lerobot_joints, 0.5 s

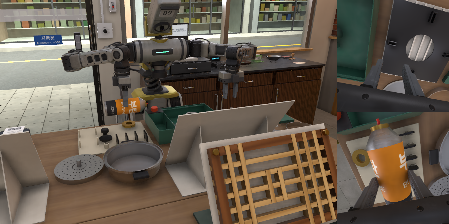R joints 87 60 -76 108 -88 101 -42, 419 -274 172, 0 0 -100, 100 0 0, 60. L joints 86 56 -80 108 90 -97 51, 423 247 145, 0 0 -100, 1 100 0, 40. Torso joints 380. Base. Camera 1559 -443 564, -89 29 -36, 31 95 -1
{"right_j1.pos": 87.0, "right_j2.pos": 60.0, "right_j3.pos": -76.0, "right_j4.pos": 108.2, "right_j5.pos": -87.9, "right_j6.pos": 101.3, "right_j7.pos": -41.5, "right_grip.pos": 55, "left_j1.pos": 85.9, "left_j2.pos": 56.5, "left_j3.pos": -79.9, "left_j4.pos": 108.5, "left_j5.pos": 89.9, "left_j6.pos": -97.1, "left_j7.pos": 51.1, "left_grip.pos": 36, "t1.pos": 380.0, "forward.pos": 0.0, "left.pos": 0.0, "turn_left.pos": 0.0}

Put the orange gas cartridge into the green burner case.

{"right_j1.pos": 87.1, "right_j2.pos": 52.8, "right_j3.pos": -75.7, "right_j4.pos": 107.2, "right_j5.pos": -88.2, "right_j6.pos": 102.0, "right_j7.pos": -57.1, "right_grip.pos": 46, "left_j1.pos": 85.9, "left_j2.pos": 56.5, "left_j3.pos": -79.9, "left_j4.pos": 108.5, "left_j5.pos": 89.9, "left_j6.pos": -97.0, "left_j7.pos": 51.1, "left_grip.pos": 36, "t1.pos": 380.1, "forward.pos": 0.0, "left.pos": 0.0, "turn_left.pos": 0.0}
